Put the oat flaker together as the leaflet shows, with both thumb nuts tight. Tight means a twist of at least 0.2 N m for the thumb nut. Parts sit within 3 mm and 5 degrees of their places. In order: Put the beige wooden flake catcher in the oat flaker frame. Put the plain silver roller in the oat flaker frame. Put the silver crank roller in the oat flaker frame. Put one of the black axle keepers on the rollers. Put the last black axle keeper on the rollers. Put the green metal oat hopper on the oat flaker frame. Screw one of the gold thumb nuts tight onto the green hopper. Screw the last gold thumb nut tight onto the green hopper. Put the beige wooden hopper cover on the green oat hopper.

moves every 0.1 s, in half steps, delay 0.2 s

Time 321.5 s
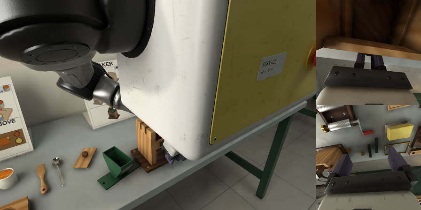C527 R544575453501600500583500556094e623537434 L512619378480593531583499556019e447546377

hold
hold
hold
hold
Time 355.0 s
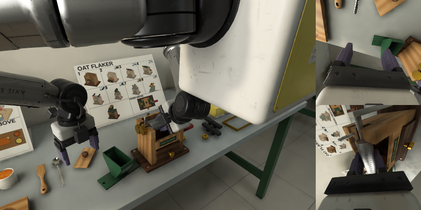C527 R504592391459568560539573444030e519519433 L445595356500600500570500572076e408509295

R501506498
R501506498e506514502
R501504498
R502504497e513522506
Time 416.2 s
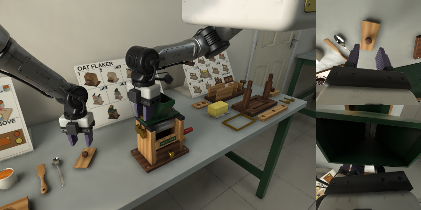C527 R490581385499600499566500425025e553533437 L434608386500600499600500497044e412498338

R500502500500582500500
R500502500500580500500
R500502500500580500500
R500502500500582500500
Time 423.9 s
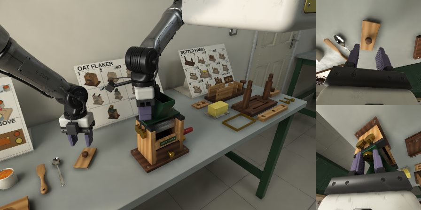C527 R490581385501600500499500600025e532499445 L434608386500600499600500497044e412498338

R500502500500590500500
R500502500500590500500
R500502500500590500500
R500502500500590500500
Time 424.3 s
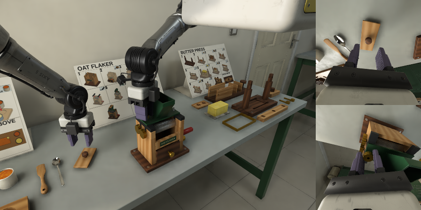C527 R490581385501600500555500584025e535504445 L434608386500600499600500497044e412498338

R500502500500590500500
R500502500500590500500
R500500500500590500500
R500502500500590500500
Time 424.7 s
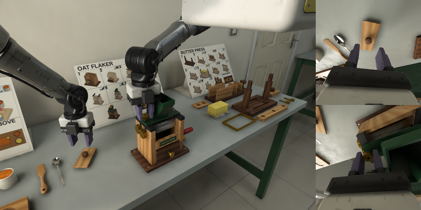C527 R490581385501600499597500523025e541513445 L434608386500600499600500497044e412498338

R500502500499590502500
R500502500499590502500
R500502500500590500500
R500502500500588500500
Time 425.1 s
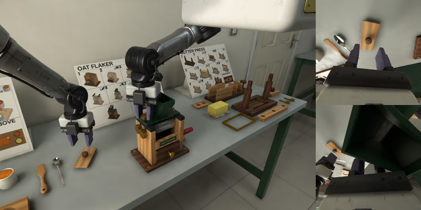C527 R490581385499600499590500457025e546521443 L434608386500600499600500497044e412498338

R500500500500588500500
R500502500500590500500
R500502500500590500500
R500502500500588500500
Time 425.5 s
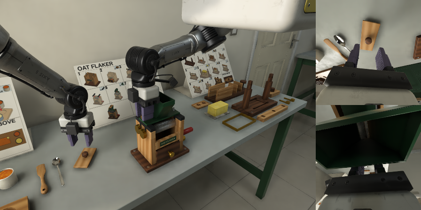C527 R490581385499600500544500410025e551529439 L434608386500600499600500497044e412498338

R500502500499588502500
R500502500499590502500
R500500500500590500500
R500502500500588500500
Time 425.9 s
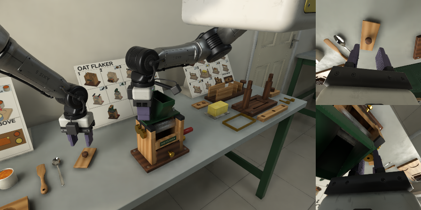C527 R490581385498600500478500402025e556537433 L434608386500600499600500497044e412498338

R500502500500580500500
R500502500500564500500
R500500500500542500500
R500500500500518500500
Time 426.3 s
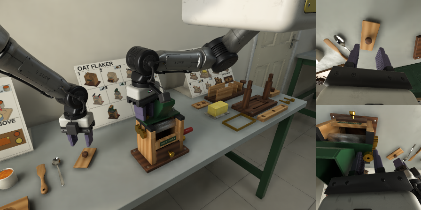C527 R490581385499600501425500434025e559544427 L434608386500600499600500497044e412498338

hold
hold
R500500500500500500507
hold
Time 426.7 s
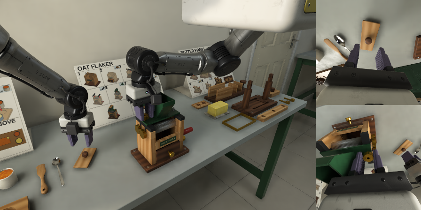C527 R490581385499600501417500444025e560544426 L434608386500600499600500497044e412498338

hold
hold
hold
hold
R500498500
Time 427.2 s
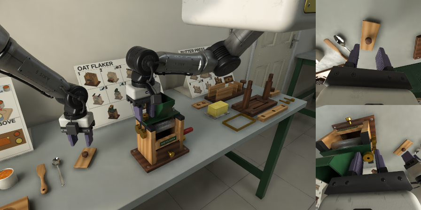C527 R490581385499600501417500444032e560545426 L434608386500600499600500497044e412498338

R500490500e496492509
R500486500e493486514
R500488500e492484516
R500494500498490499500e486478524
R500498500498470499500e479464539
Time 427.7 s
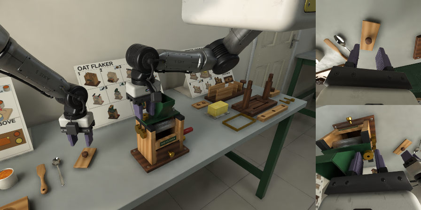C527 R490579385499600501417500444032e558542428 L434608386500600499600500497044e412498338

R499498502500444500500
R500498500500418500500
R501500498500402500500
R500500500500396500500
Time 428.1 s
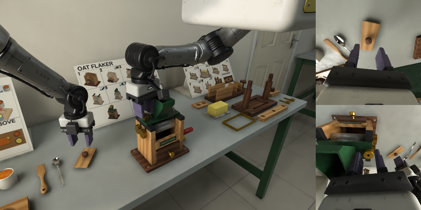C527 R490579385499600501445500416032e554534436 L434608386500600499600500497044e412498338

R499500502500396500500
R499500502498396499500
R500500500498396499500
R500498500500396500500e481466514
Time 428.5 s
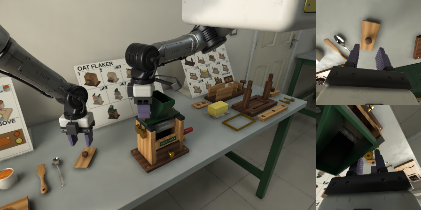C527 R490579385499600500521500402032e548524442 L434608386500600499600500497044e412498338

R500498500500396500500
R501500498498396499500
R500500500500396500500
R500500500500396500500
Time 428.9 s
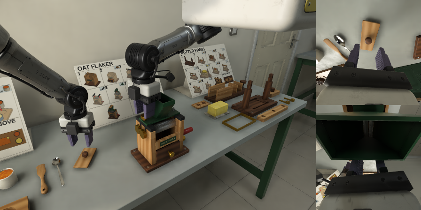C527 R490579385500600499584500445032e543516445 L434608386500600499600500497044e412498338

R500500500498396499500
R500500500500396500500
R500500500500396500500
R500498500500396500500
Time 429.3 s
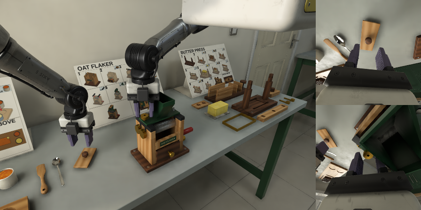C527 R490579385500600499598500520032e538507446 L434608386500600499600500497044e412498338

R499498502500396500500
R500500500498396499500
R501500498498396499500
R500500500500396500500
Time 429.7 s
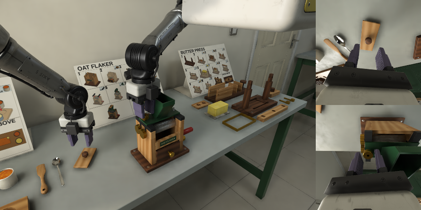C527 R490579385501600499555500584032e533498446 L434608386500600499600500497044e412498338

R500500500500396500500
R500500500500396500500
R500500500500406500500
R499500502500426500500
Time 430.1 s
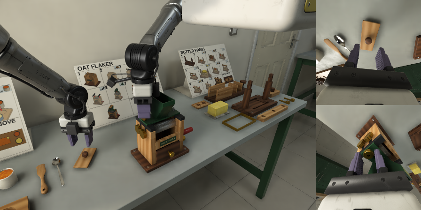C527 R490579385501600500480500598032e528491444 L434608386500600499600500497044e412498338

R500500500500452500500
R500498500500478500500
R500502500
R500506500
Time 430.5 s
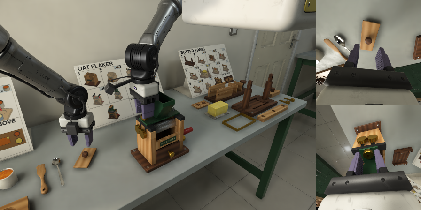C527 R490579385501600501444500583032e526488443 L434608386500600499600500497044e412498338

R500510500e503514499
R498512499e507522500
R499510502
R500506500
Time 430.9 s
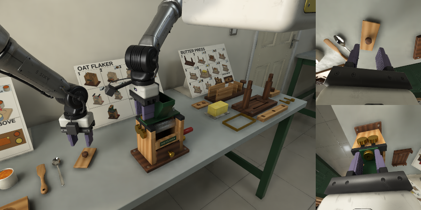C527 R490581385501600500444500583032e527491443 L434608386500600499600500497044e412498338

hold
hold
R500498500500500500497
hold
hold
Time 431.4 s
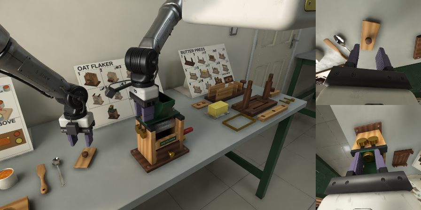C527 R490581385501600500444500583032e527491442 L434608386500600499600500497044e412498338

hold
R500500500500500500497
hold
R500500500500500500497
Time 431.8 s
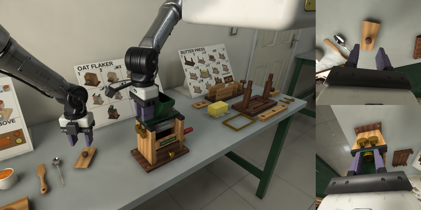C527 R490581385501600500444500583029e527491443 L434608386500600499600500497044e412498338

hold
R500500500500500500497
hold
R500500500500500500497
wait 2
R500502500500508500500
R500502500500526500500
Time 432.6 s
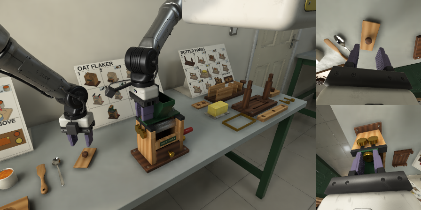C527 R490581385501600500444500583025e527491443 L434608386500600499600500497044e412498338

R500502500500548500500
R500502500500570500500
R500502500500584500500
R500502500500590500500
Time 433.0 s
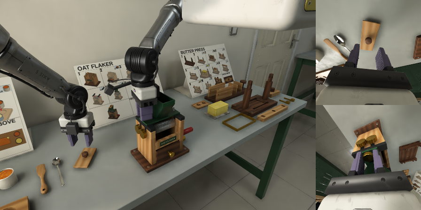C527 R490581385501600500467500594025e528493443 L434608386500600499600500497044e412498338

R500500500500592500500
R500500500500592500500
R500500500500590500500
R500502500500590500500
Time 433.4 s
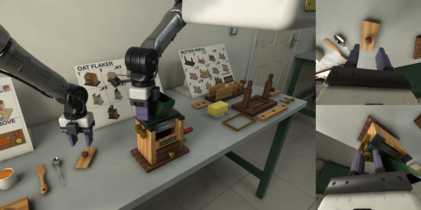C527 R490581385501600500540500591025e533501445 L434608386500600499600500497044e412498338

R500502500500590500500
R500502500500588500500
R500502500500590500500
R500502500500590500500
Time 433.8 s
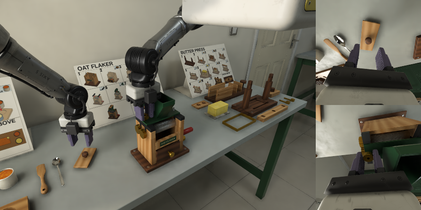C527 R490581385501600499589500546025e538508445 L434608386500600499600500497044e412498338

R500500500500590500500
R500500500500588500500
R500502500499588502500
R500502500499590502500
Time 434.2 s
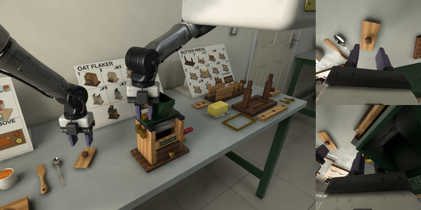C527 R490581385500600499598500481025e542515444 L434608385500600499600500497044e412498338

R500502500500590500500
R500500500500588500500
R500500500500590500500
R500502500500590500500
